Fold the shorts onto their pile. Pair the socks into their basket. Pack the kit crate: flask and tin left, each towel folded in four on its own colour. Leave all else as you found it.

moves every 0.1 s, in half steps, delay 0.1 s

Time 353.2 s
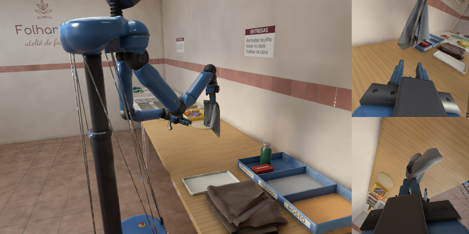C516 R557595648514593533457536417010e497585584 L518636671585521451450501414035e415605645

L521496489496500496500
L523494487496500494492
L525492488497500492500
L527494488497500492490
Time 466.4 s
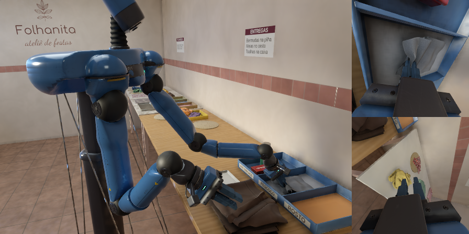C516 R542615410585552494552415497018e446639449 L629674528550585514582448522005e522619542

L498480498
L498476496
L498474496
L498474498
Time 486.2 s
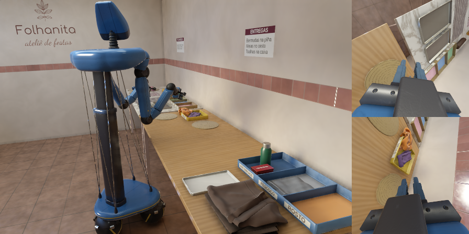C516 R504616803534552578520415548018e435639725 L418632898504582558532444577026e370628813

B532534535
B531532534
B529531531
B527528528
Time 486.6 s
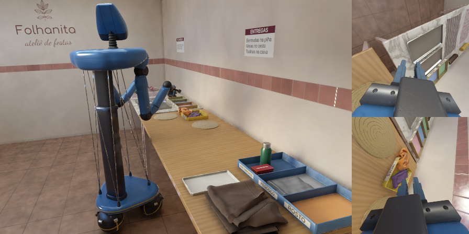C516 R490615837525552582515415550018e430639752 L395632922497582558523444580026e356628832

B524525526
B522522523
B519520520
B516517517
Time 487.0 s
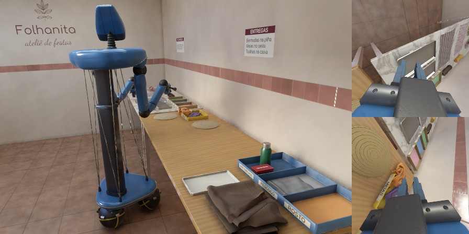C516 R477615861518552583511415551018e425639772 L375632938493582557517444581026e344628845

B512513514
B510510510
B507507507
hold
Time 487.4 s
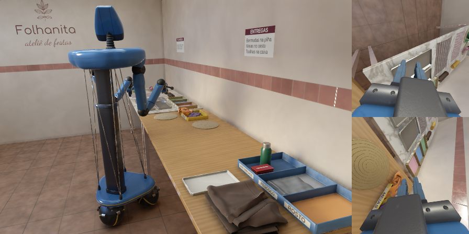C516 R469615874515552584508415551018e421639782 L364632946490582557513444582026e337628852

hold
hold
hold
hold
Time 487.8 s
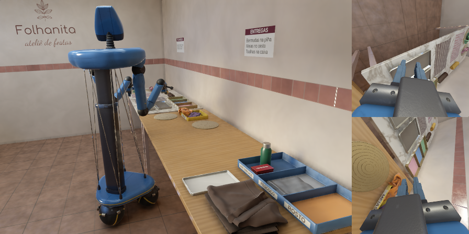C516 R469615875514552584508415551018e420639784 L363632947490581557513444582026e336628853

hold
R506504504498502500505 L494498498502506502500
R514508505496506502504 L491492491504512506500
R518510505494508504500 L487490487505516510500
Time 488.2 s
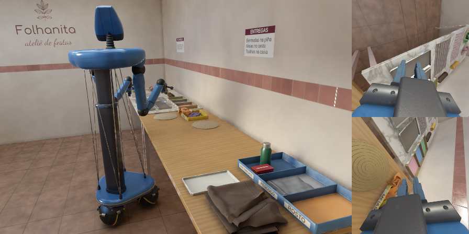C516 R469616876515552584508415552018e420639784 L362632947490581558514444581026e336628852

R520510505494510504506 L485492485507518510504
R522514507492510501500 L483490485507522510500
R525518510490512501505 L481486485509524513500
R525518514490514503500 L481488485509526515500
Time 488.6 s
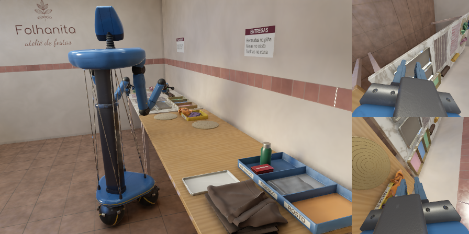C516 R474619877519557580514418555024e423638787 L359630943493577563530442575026e332631848

R525522514490514503500 L481490483509528517500
R527522514490514503500 L481488481511528517500
R527524514490514503504 L479486481511530517500
R529524512490514503500 L479486481511530517500
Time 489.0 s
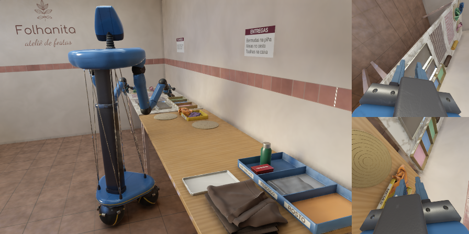C516 R479623880526564573522423560027e426638791 L355627939498572570552441562030e328634841

R529522512490512503500 L481488481511530517503
R527520512490512503500 L481488481511530517500
R525522512492512503505 L481486481511530517500
R525520514492512503500 L479486483511528515500
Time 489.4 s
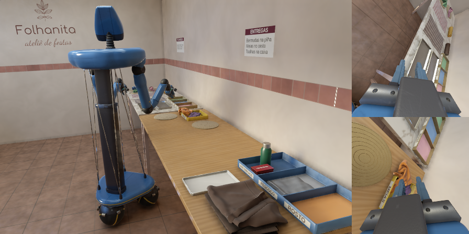C516 R486629883531570565530429563031e430637796 L351624935506566575572445542030e323637833

R525518514492510503500 L481488485509526515503
R521518513494510504500 L485488487511524515503
R519522511494510504500 L487488485513524515496
R521522511494510504500 L487490485515524515500
